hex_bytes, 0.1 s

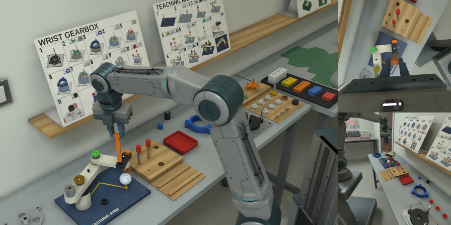R -168 710 995, 5 98 17, 96 0 -27, 23. Base. Camera 989, 0 54 84, 100 0 0

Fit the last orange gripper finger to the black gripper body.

7F680183E800800800FFF800800800
